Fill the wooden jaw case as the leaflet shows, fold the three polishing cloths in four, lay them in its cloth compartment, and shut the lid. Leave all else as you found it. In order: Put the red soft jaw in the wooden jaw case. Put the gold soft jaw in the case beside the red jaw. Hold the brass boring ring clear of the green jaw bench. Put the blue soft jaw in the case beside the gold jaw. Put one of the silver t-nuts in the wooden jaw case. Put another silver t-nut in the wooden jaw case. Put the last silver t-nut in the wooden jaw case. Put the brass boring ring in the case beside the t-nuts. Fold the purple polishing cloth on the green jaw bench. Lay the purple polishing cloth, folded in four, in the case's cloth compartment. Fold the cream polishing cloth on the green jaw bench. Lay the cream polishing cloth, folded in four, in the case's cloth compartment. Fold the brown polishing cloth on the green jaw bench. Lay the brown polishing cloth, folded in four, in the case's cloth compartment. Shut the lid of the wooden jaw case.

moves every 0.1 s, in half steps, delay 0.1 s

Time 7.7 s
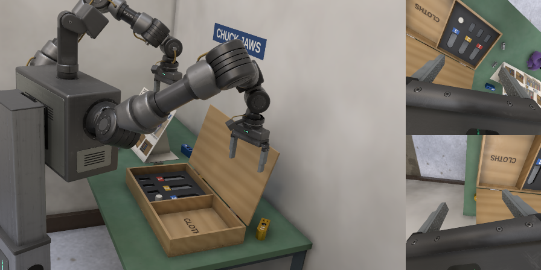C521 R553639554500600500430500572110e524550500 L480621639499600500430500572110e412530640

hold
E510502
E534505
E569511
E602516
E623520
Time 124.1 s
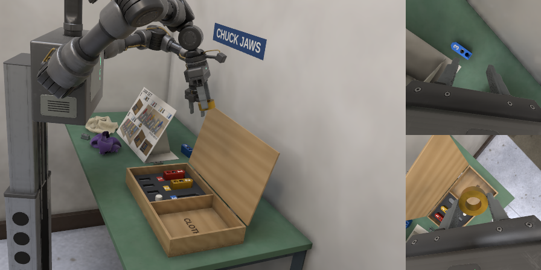C521 R517598569534594494482500402053e464521521 L514666748514598516584497445056e453578762

L493530512498462504500
L493534510498460504500
L491538510498460502500
L490542505500462502500
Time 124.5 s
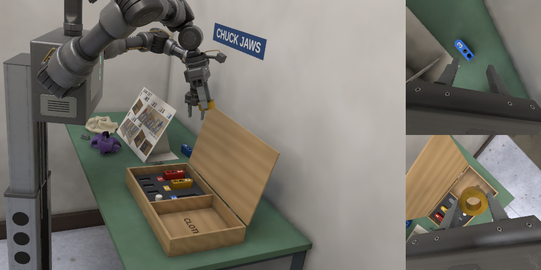C521 R516598569534594494482500402053e464521521 L513671750506598517595499468056e456581759

L490546505500462500500
L490548503500460500500
L490546505500460500500
L490546503500462500500
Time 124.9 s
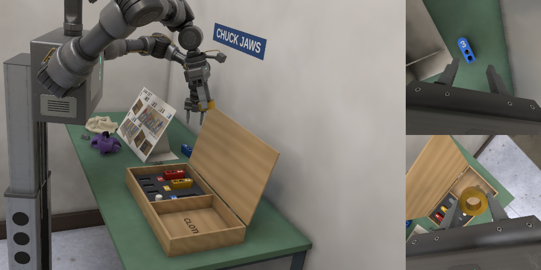C521 R516598569534594494482500402053e464521521 L511680751501598517600500493056e459587758

L490548503500462500500
L490548503500462498500
L490548505500460498500
L490548505500460500500
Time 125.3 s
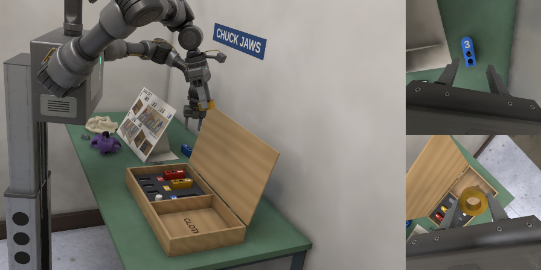C521 R516598569534594494482500402053e464521521 L509689752497598517598500518056e460593756

L492546504500462500500
L492542502500466500500
L492536504500470500500
L494526502500478500500
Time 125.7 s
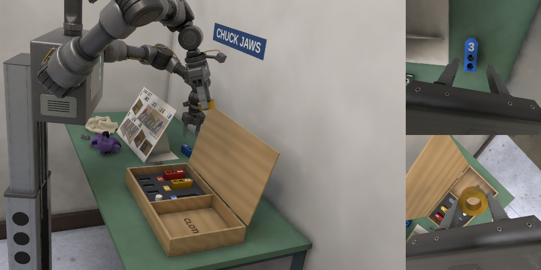C521 R517598569534594494482500402053e464521521 L508698753492598516590500544056e462600753

L496518502500484498500
hold
hold
hold
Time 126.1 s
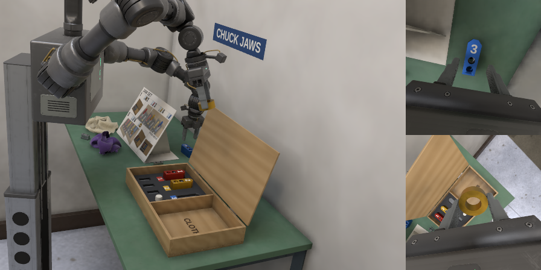C521 R516598569534594494482500402053e464521521 L507701753491598515585500553056e462602752

hold
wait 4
L498506498e502496498
L498514498
L496528498
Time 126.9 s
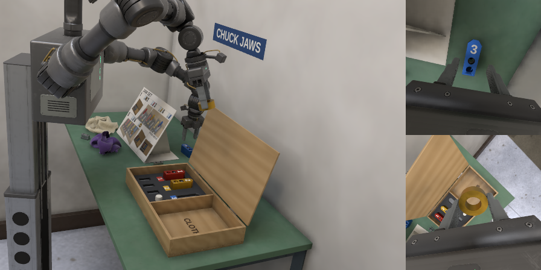C521 R516598569534594494482500402053e464521521 L507702753491598515585499552056e462602752

L496538500498500502500
L494548502
L496550500
L496550500
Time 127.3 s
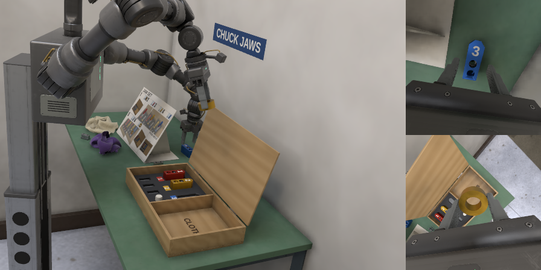C521 R516598569534594494482500402053e464521521 L506708753490599514585501552056e463605750

L498544500
L498534500
L500522500
hold
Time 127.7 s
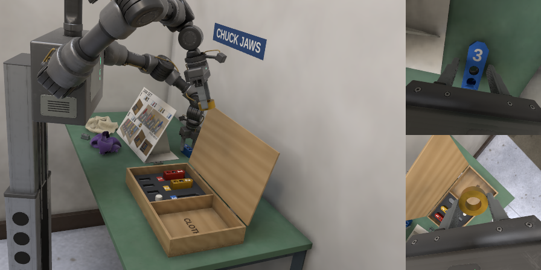C521 R516598569534594494482500402053e464521521 L506716753490599514585501552056e464611747

L498504500
hold
hold
L500500500500498500460
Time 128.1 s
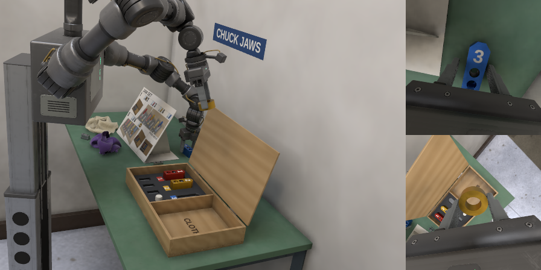C521 R516598569534594494482500402053e464521521 L506718753490598514585501552056e464612746

L500500500500498500460
L500500500500500500460
L500498500500500500462
hold
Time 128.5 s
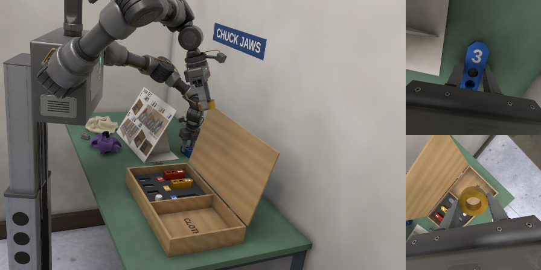C521 R516598569534594494482500402053e464521521 L506718753490599514585501553035e464612746

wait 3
L500494500
L500490500
L500482500
L500474500
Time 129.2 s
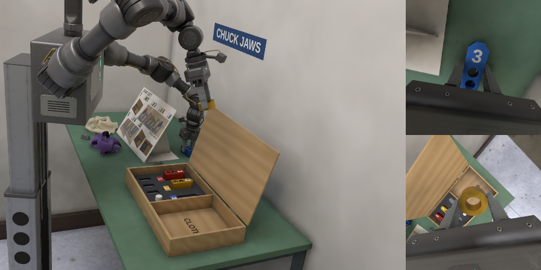C521 R517598569534594494482500402053e464521521 L506718753490598514585501553035e464612746

L500464500
L500456502
L504450500500502498500
L504446500500506498500
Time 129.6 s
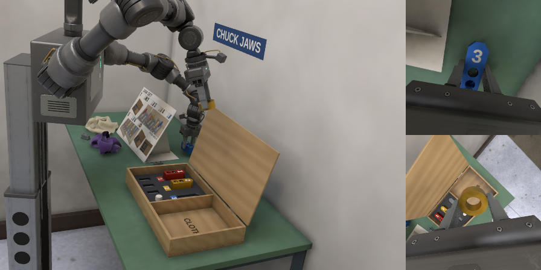C521 R517598569534594494482500402053e464521521 L506712753490599514585501553035e463608749

L506448496500510500500
L506446492500514500500
L509448488500520500500
L509448486500526500500e499462510
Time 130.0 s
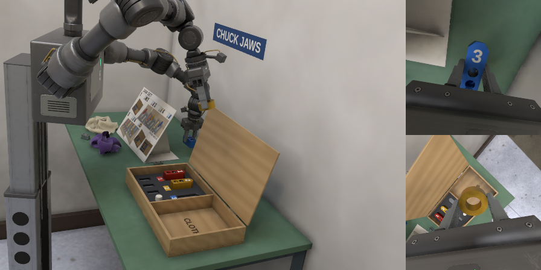C521 R517598569534594494482500402053e464521521 L508701752492599515588500547035e462601753

L513452481498532500500e504462504
L513452479498536500500
L515452477498540500500
L515452477498540500500
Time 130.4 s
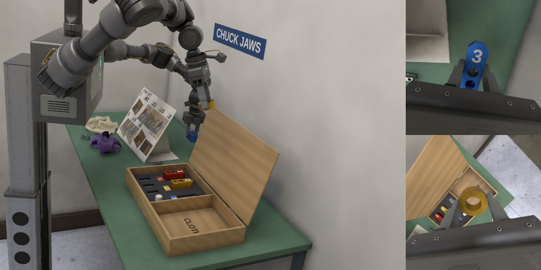C521 R517598569534594494482500402053e464521521 L510693749496599515596500527035e462594753

L515452477498540500500
L515452477496540502500
L515452477498542502500
L516452475498540500500
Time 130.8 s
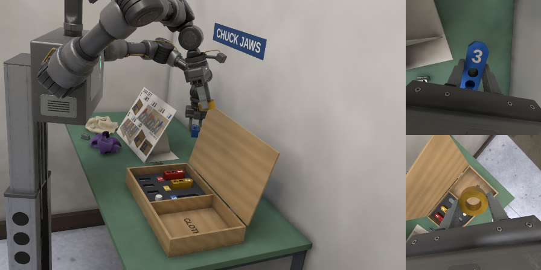C521 R517598569534594494482500402053e464521521 L513685745499599514600501505035e462590754

L514454475498540500500
L514452475496540500500
L512452475496542500500
L510454473498540500500e502466496
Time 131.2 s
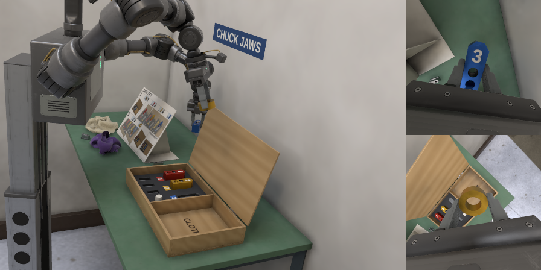C521 R517598569534594494482500402053e464521521 L516677741502599512598501478035e463585754

L502458468498540500500e500462498
L492462461498540500500e498456498
L481466455500540500500e494462502
L471472450500540500500e492470504
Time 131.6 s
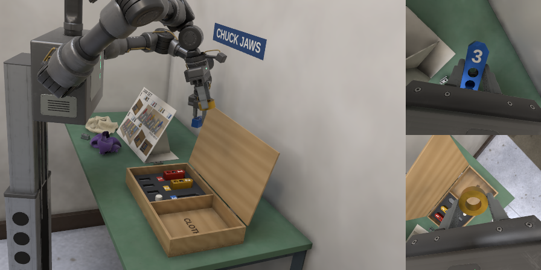C521 R517598569534594494482500402053e464521521 L517669735505599510589500453035e463578754

L459476443500538500500
L452480439498538502500
L446484435500538502500
L446486433500536500500
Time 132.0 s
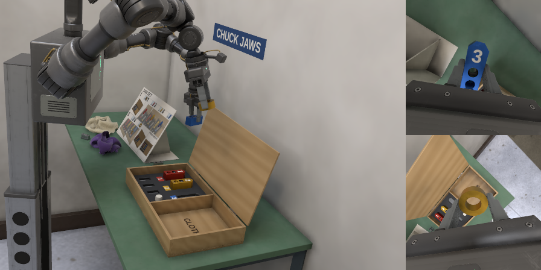C521 R517598569534594494482500402053e464521521 L510665725508599508574500433035e461574755

L444492433500532500500
L442496430500528500500
L442502432500522500500e517482479
L444508435500518498500e524480469
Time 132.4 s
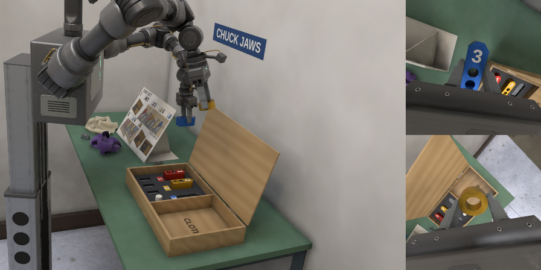C521 R517598569534594494482500402053e464521521 L500664713509599507558500418035e461573754

L444512435500514498500e528482466
L444514433500512498500
L446516433500512498500
L448518433500510500500
